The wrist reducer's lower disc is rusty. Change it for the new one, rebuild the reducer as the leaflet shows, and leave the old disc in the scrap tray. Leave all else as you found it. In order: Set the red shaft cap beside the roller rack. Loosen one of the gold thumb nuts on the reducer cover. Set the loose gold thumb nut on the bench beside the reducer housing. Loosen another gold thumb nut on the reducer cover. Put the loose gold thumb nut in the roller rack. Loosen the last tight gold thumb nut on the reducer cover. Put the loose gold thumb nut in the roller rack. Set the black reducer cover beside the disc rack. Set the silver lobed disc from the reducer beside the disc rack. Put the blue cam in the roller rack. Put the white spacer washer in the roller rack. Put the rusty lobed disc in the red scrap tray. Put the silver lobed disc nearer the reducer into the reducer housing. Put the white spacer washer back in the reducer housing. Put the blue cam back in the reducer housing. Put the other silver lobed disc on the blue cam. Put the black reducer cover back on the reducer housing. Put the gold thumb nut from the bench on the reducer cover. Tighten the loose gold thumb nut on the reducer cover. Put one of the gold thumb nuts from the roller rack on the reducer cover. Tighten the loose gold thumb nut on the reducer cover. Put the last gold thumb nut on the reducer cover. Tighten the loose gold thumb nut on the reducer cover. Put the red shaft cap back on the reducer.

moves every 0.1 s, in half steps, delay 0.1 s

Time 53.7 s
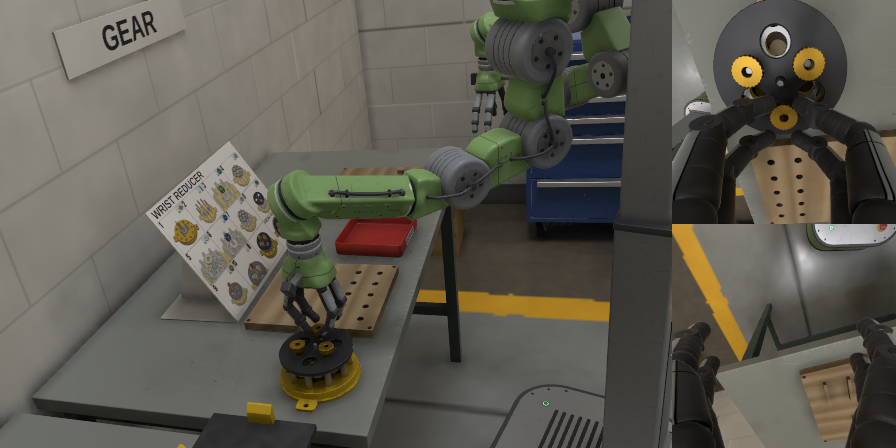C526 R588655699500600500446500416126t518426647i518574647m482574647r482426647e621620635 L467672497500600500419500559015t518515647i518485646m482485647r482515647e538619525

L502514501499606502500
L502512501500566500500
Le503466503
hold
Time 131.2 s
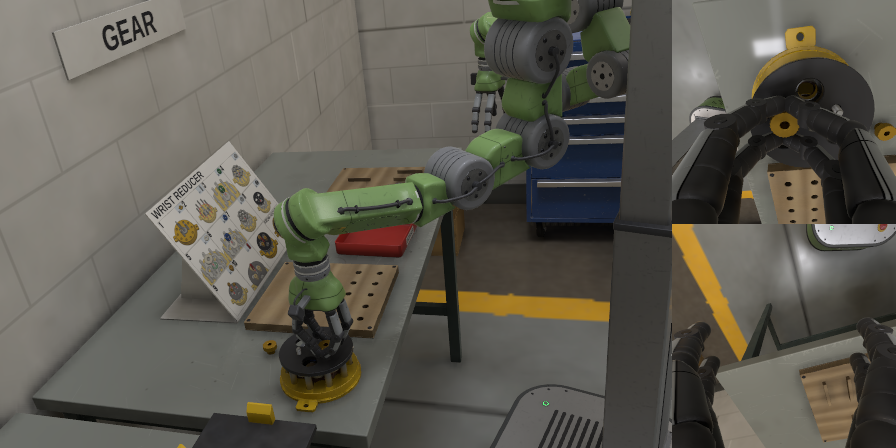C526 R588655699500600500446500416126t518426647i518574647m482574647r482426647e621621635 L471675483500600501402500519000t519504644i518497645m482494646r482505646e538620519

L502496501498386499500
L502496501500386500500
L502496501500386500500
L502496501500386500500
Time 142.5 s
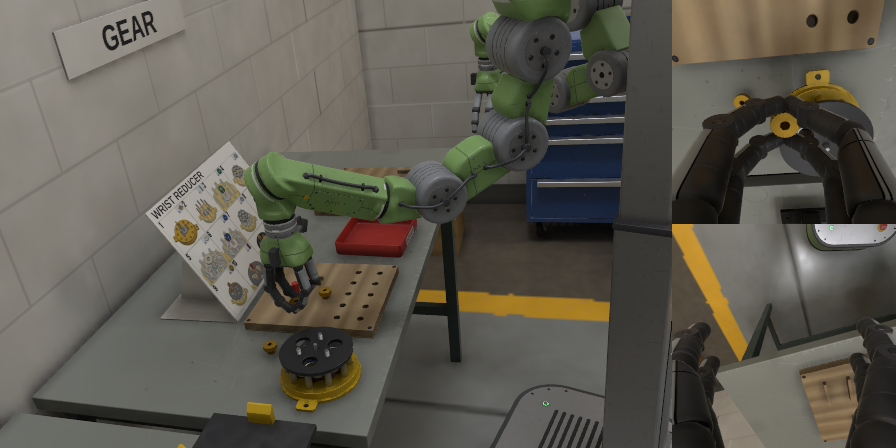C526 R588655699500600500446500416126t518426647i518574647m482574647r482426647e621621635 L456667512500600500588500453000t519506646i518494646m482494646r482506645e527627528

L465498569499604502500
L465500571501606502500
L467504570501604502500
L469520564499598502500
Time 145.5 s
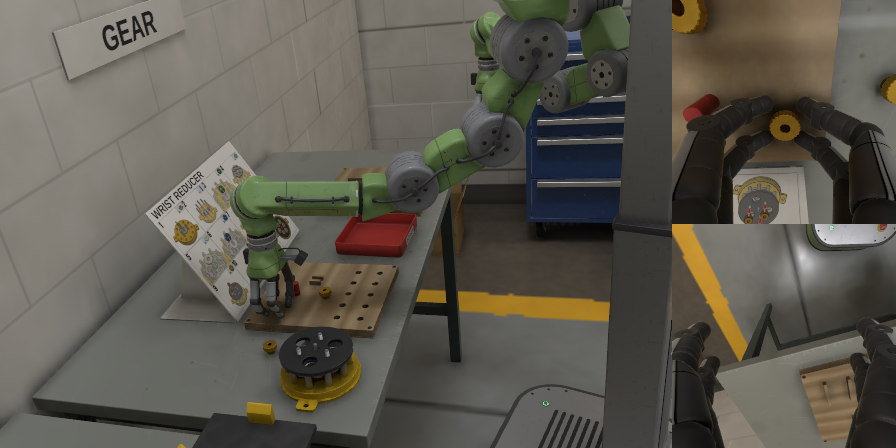C526 R588655699500600500446500416126t518426647i518574647m482574647r482426647e621621635 L441688539500600501466500406023t518520647i518481647m482480647r482520647e519626539

Lt500497499i500505499m500505499r500495499
Lt500492497i500512496m500512496r500488496
Lt500488495i500518493m500518493r500482493
Lt500501501i500498501m500498501r500502501
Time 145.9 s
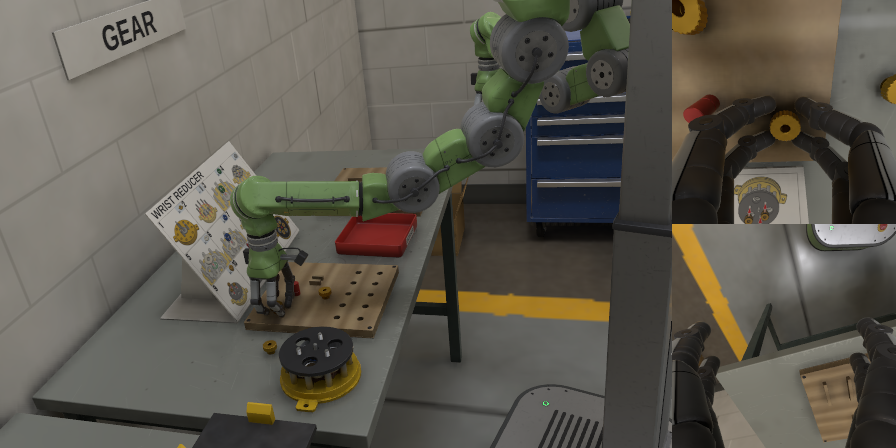C526 R588655699500600500446500416126t518426647i518574647m482574647r482426647e621621635 L441688539500600501466500406006t518512644i518491644m482490644r482510643e519626539

Li500491503
Lt500508503i500488504m500489504r500511504
Lt500503501i500494502r500506502
Li500499500m500498500r500501500
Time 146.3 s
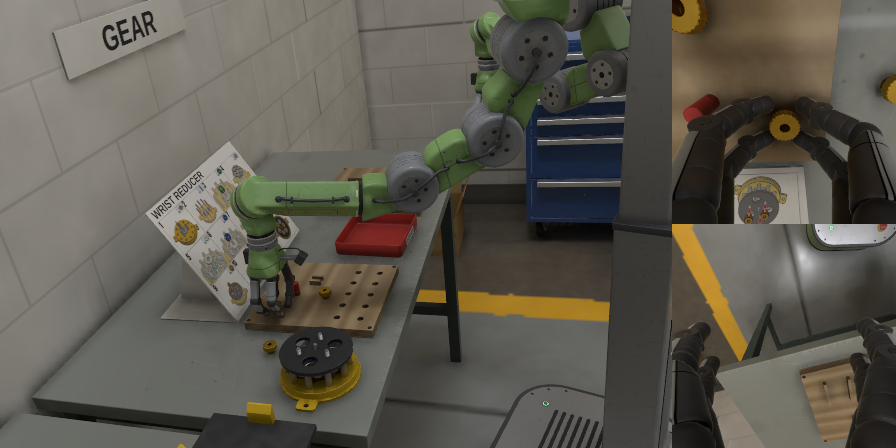C526 R588655699500600500446500416126t518426647i518574647m482574647r482426647e621621635 L441688539500600501466500406020t518518647i518482647m482482647r482518647e519626539

L502498499r500499500
L502496499t500499500m500501500
L502492501
hold
hold
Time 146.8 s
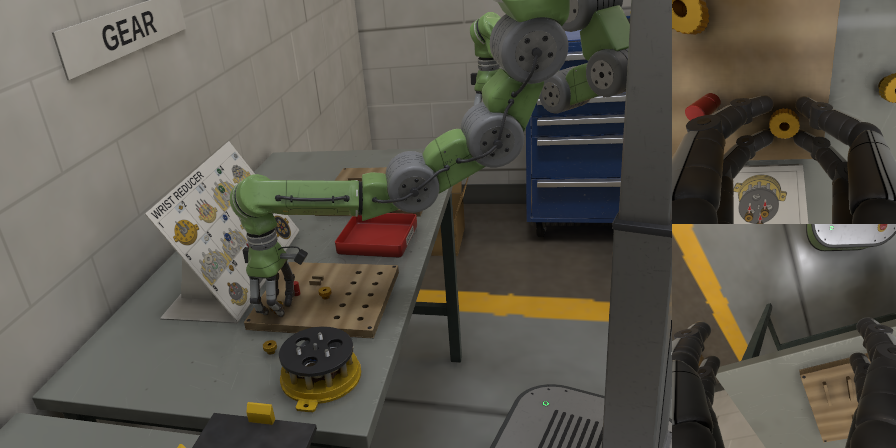C526 R588655699500600500446500416126t518426647i518574647m482574647r482426647e621621635 L441687539500600501466500406019t518517647i518482646m482482647r482518647e519626539

hold
L502478499e496508501
L503452497
L507428492
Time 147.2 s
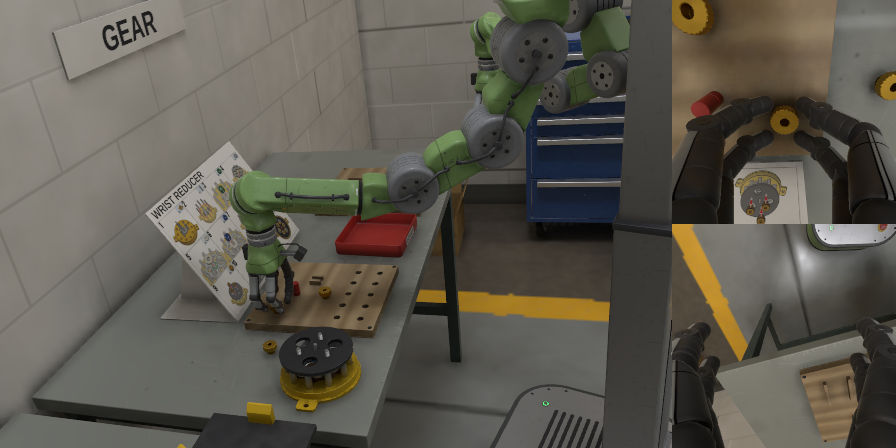C526 R588655699500600500446500416126t518426647i518574647m482574647r482426647e621621635 L441684539500600501466500406019t518517647i518482646m482483647r482518647e519627539

L512416479
L527436450500498500500
L541464422
L546484407499496498500
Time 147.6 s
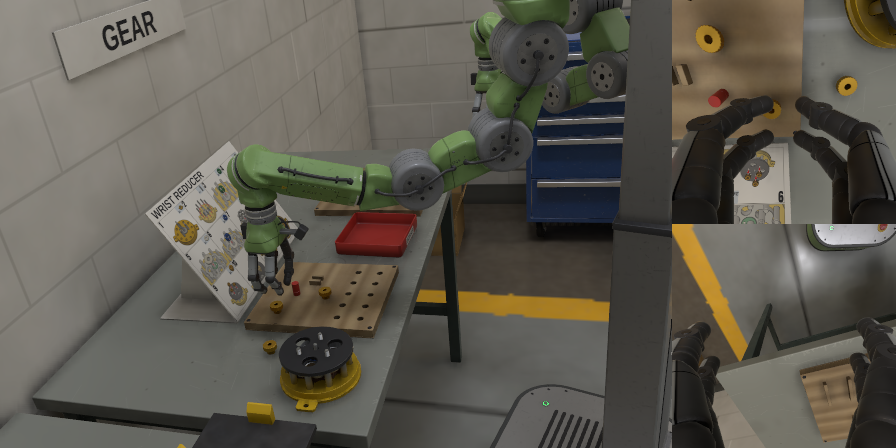C526 R588655699500600500446500416126t518426647i518574647m482574647r482426647e621621635 L445670531499600501467500406019t518517647i518482646m482483647r482517647e520624536

L546492405499496498500
L546496405
L546496405500496500500
L548496406
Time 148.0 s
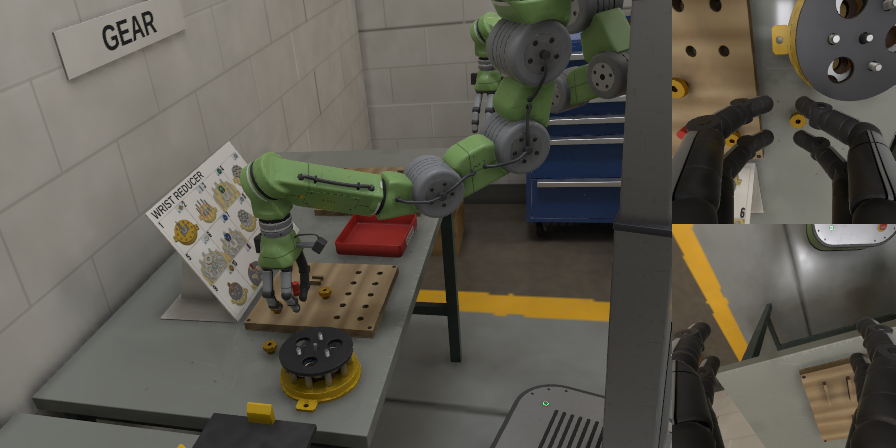C526 R588655699500600500446500416126t518426647i518574647m482574647r482426647e621621635 L455668511499600501469500405019t518517647i518482646m482483647r482517647e527625529

L547498409499496498500
L541506422
L532516439
L518512466
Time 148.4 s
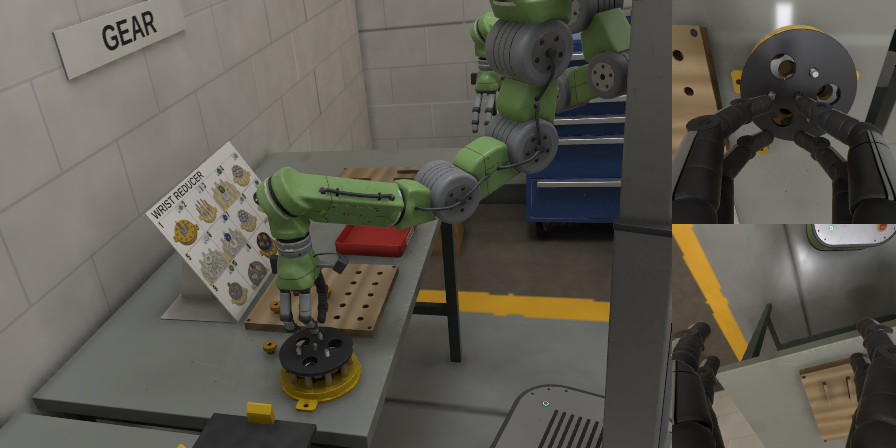C526 R588655699500600500446500416126t518426647i518574647m482574647r482426647e621621635 L465670491500600501471501404019t518517647i518482646m482483647r482517647e533626520

L507502490
L502498499
hold
Lt500501500i500499500m500499500r500501500
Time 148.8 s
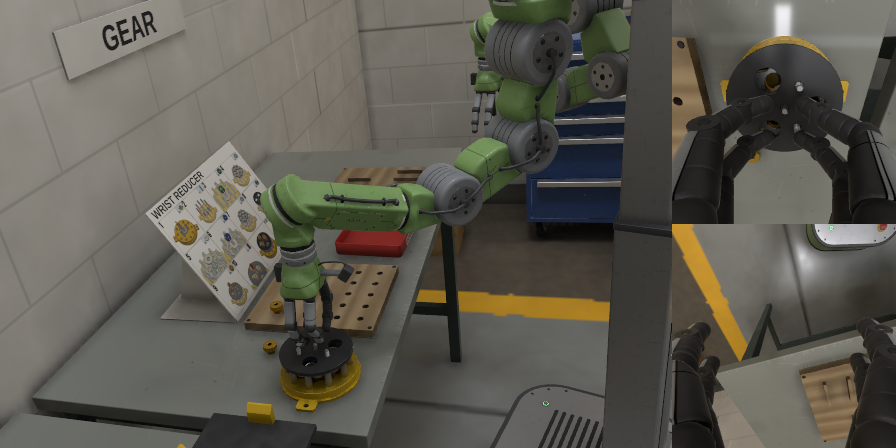C526 R588655699500600500446500416126t518426647i518574647m482574647r482426647e621621635 L465670489500600500471500404019t518517647i518482646m482483647r482517647e533626520

Lt500513503i500487503m500487503r500513503
Lt500536504i500460503m500463503r500538503
Lt500563493i500432492m500437494r500563494
Lt500565482i500433482m500431481r500569481
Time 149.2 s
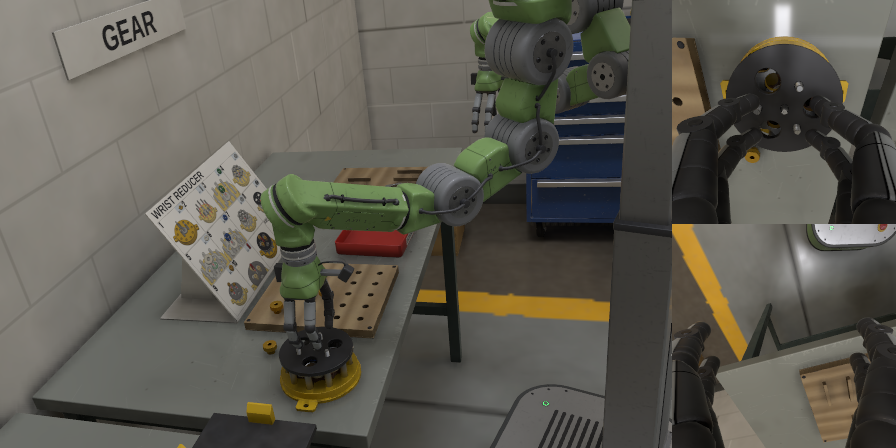C526 R588655699500600500446500416126t518426647i518574647m482574647r482426647e621621635 L465670489500600500471500404089t518552650i518448651m482450651r482550651e533626520

Lt500548478i500452479m500449479r500551479
Li500475484m500471483r500528483
Lt500509493
Lt500508494
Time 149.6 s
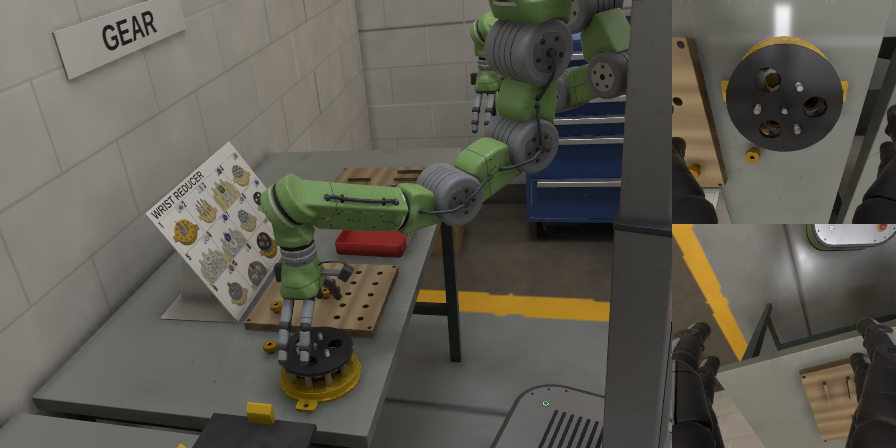C526 R588655699500600500446500416126t518426647i518574647m482574647r482426647e621621635 L465670489500600500471500404126t518596633i518400630m482399630r482601630e533626520

hold
Lt500501498
Lt500490507i500502501m500502501r500498501
L502512501500498500500t500488509i500508505m500508505r500492505
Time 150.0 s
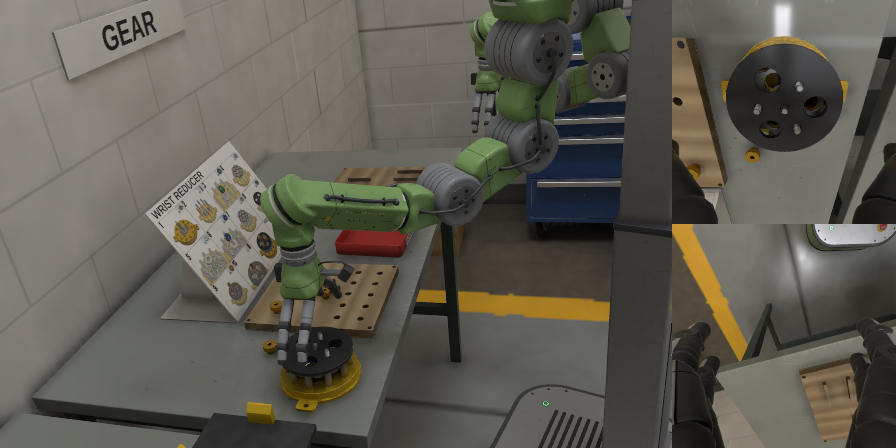C526 R588655699500600500446500416126t518426647i518574647m482574647r482426647e621621635 L465670489500600500471500404126t518599629i518400630m482398629r482600630e533626520

L500530500i500513508m500513508r500487508e498526499
L500538500t500490507i500513508m500513508r500487508e502528501
L502540501t500495504i500511508m500512508r500489508
L502532501t500495503i500505503m500506504r500495503
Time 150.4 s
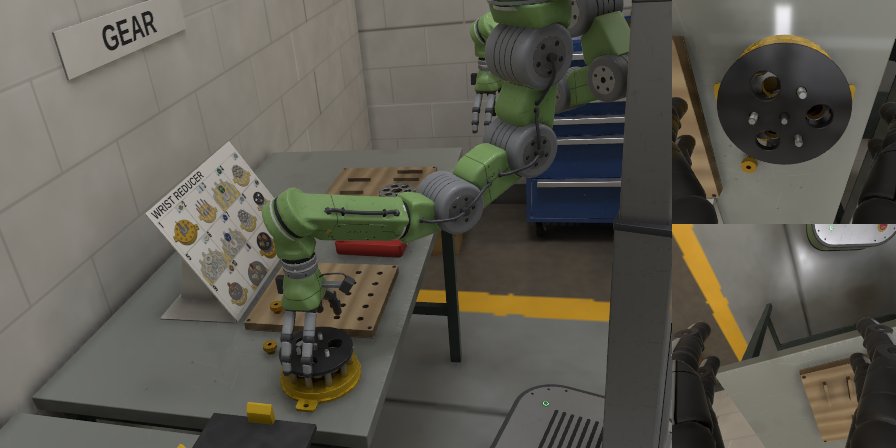C526 R588655699500600500446500416126t518426647i518574647m482574647r482426647e621621635 L465677489500600500472500404126t518587638i518413638m482411637r482588638e533630520

L504522501t500496502i500504503m500505503r500496503
L504510501t500496503i500503502m500505503r500496502
Lt500499501i500505503m500504502r500495503
Lt500502500i500501501m500499500r500499501
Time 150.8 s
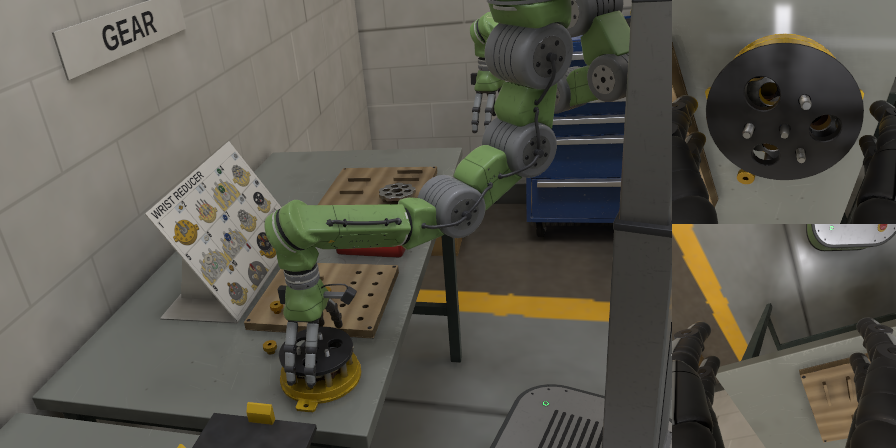C526 R588655699500600500446500416126t518426647i518574647m482574647r482426647e621621635 L465682489500600500472500404126t518582642i518418642m482417641r482582642e534632520

Lt500499500i500502501m500499500r500499500
Lr500500501
L502498499t500493504i500507504m500506504r500494504
Lt500489504i500512503m500511505r500489504
Lt500489504i500512503m500513505r500486503
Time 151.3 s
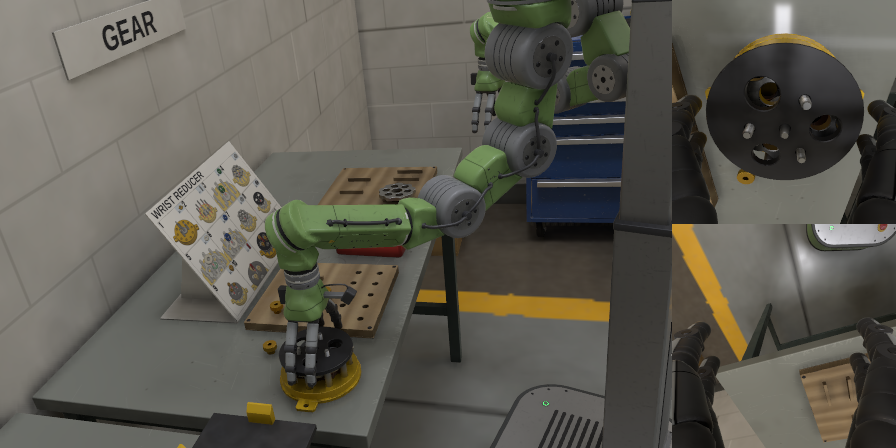C526 R588655699500600500446500416126t518426647i518574647m482574647r482426647e621621635 L465682489500600500472500404126t518580643i518421644m482418642r482580643e534632520

Lt500492502i500510501m500512503r500488501
Lt500503499i500500501m500507501r500500501
Lt500503499i500512504m500510503r500490504
L502496501t500495502i500523506m500519506r500478506
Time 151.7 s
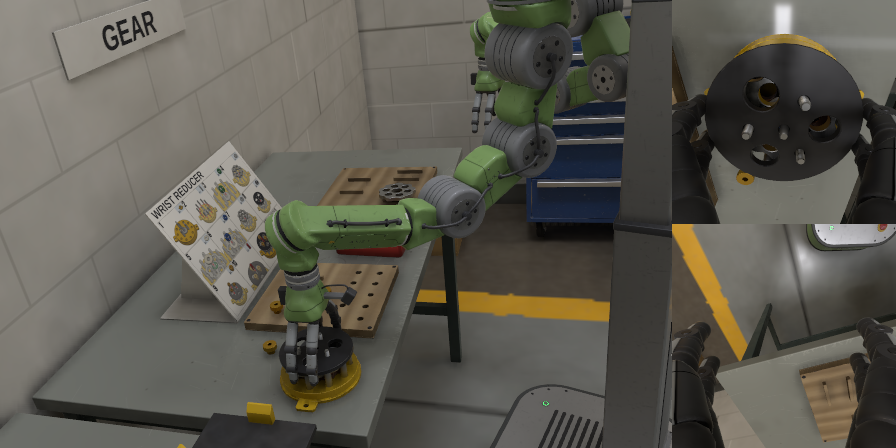C526 R588655699500600500446500416126t518426647i518574647m482574647r482426647e621621635 L465682489500600500472500404126t518574645i518428645m482428645r482574645e534632520

Lt500487504i500532505m500529506r500467506
hold
hold
hold
L502486499
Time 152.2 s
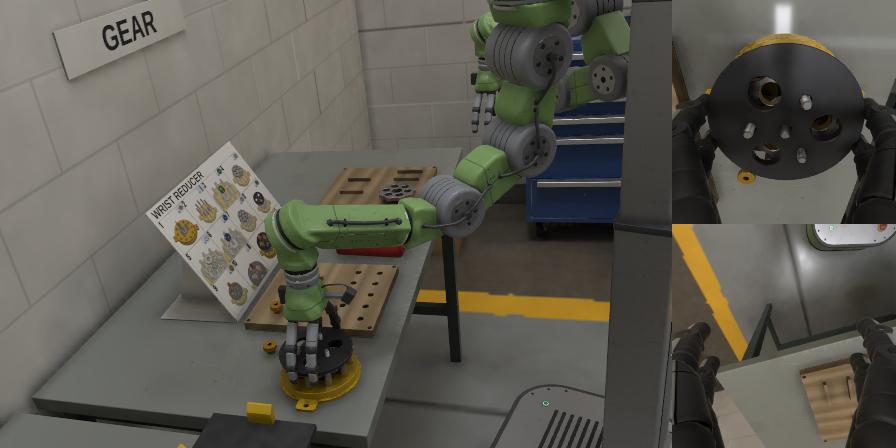C526 R588655699500600500446500416126t518426647i518574647m482574647r482426647e621621635 L465682489500600500472500404126t519573646i518431647m482431647r482573646e534632520

L502474499
L502468499
L502466501
L503462503
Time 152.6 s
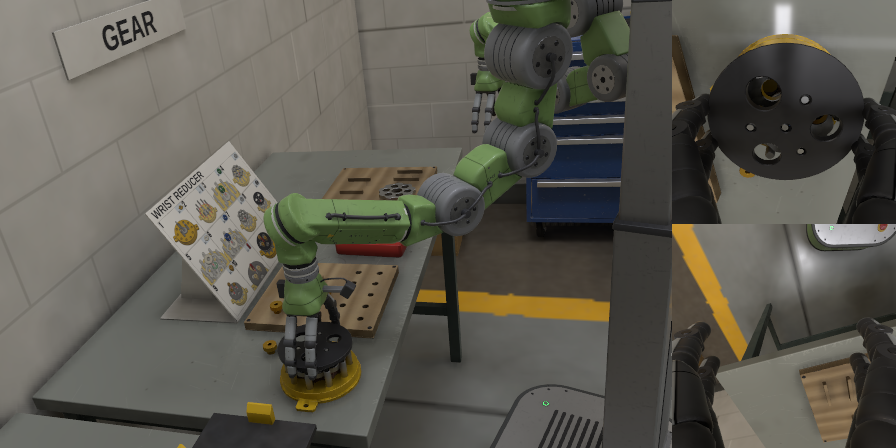C526 R588655699500600500446500416126t518426647i518574647m482574647r482426647e621621635 L465677489500600500472500404126t519573646i518431647m482431647r482573646e534630520

L507462510500502500500
L514468525500504500500
L517476534500506500500
L514486525
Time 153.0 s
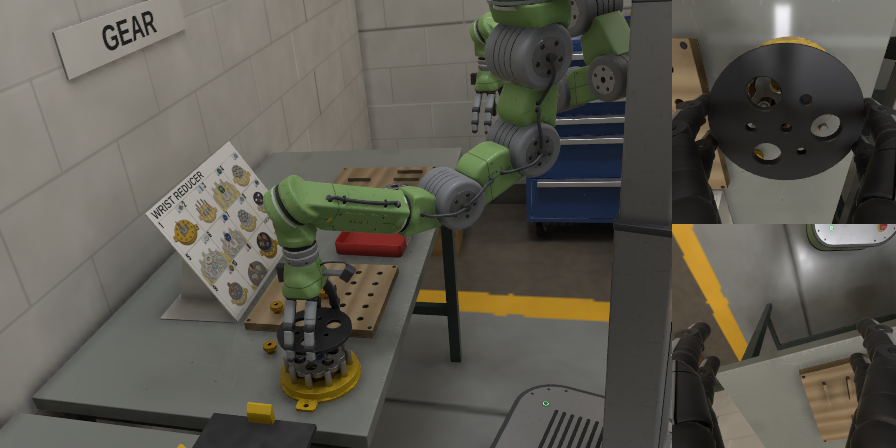C526 R588655698500600500446500416126t518426647i518574647m482574647r482426647e621621635 L467670493500600500470500405126t519573646i518431647m482431647r482573646e536628523

L505494510
hold
hold
hold
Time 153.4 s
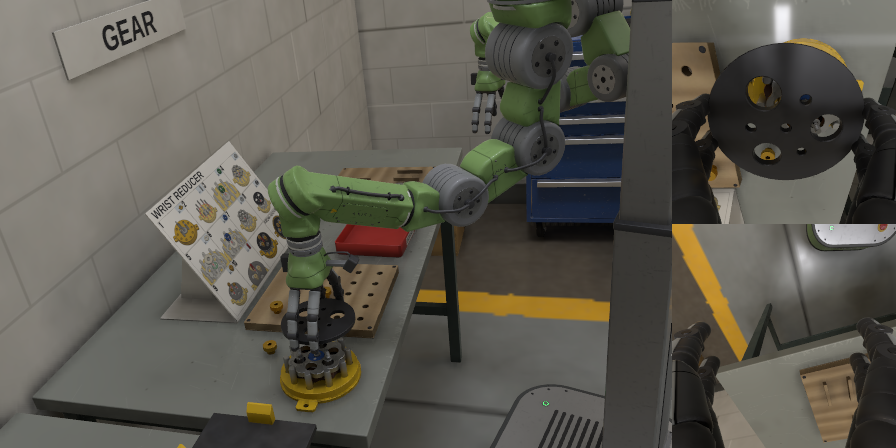C526 R588655699500600500446500416126t518426647i518574647m482574647r482426647e621621635 L468669495500600500469500405126t519573646i518431647m482431647r482573646e536628523

hold
B501498496
B503494485
B507487469
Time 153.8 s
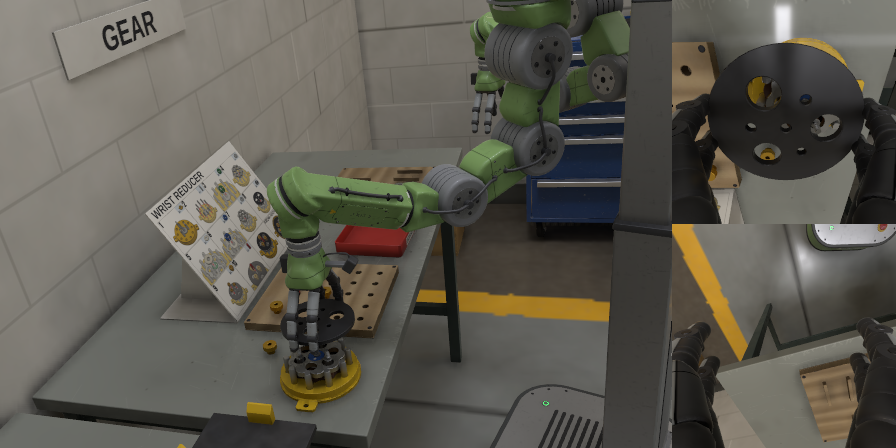C526 R589655699500600500446500416126t518426647i518574647m482574647r482426647e621621635 L467670496500600500468500405126t519573646i518431647m482431647r482573646e536628524

B510481454
Lm500525505r500467506 B512476442
B514473435
B515471433
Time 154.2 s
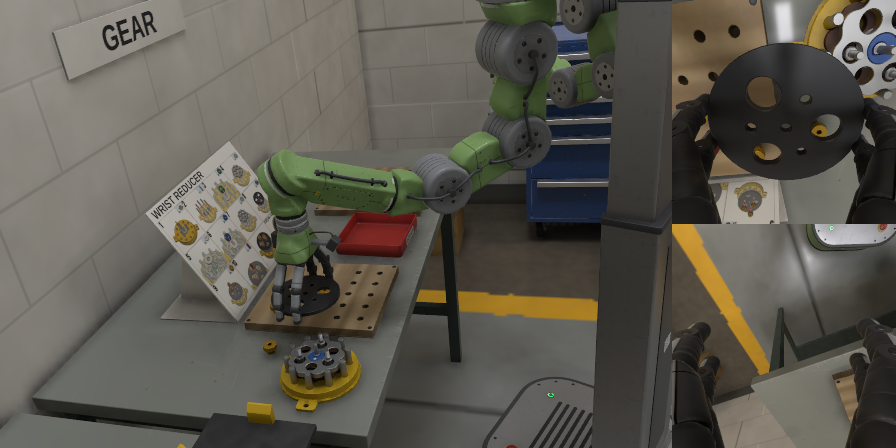C526 R611655712500600500433500426126t518426647i518574647m482574647r482426647e635621646 L459670531500600500454500411126t519573646i518431647m482431647r482573646e531628552

B514472434
B512475440
B510480450
B507485463
